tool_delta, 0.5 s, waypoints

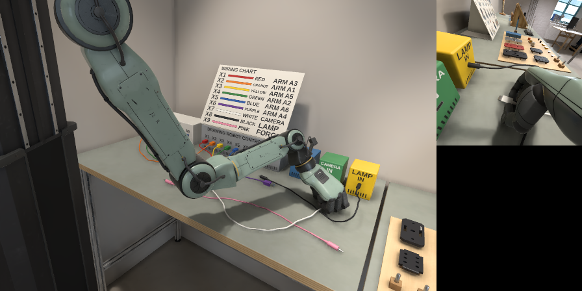R 390 495 776, 27 93 27, 61 5 -79, 5, tips 22 39 129, 24 73 130, 8 52 90, -14 48 80. Base. Camera 493, 2 36 93, 100 -4 0

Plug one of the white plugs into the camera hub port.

R498499503501500500495t502517491i503483491m500499496r500500496 B500500500
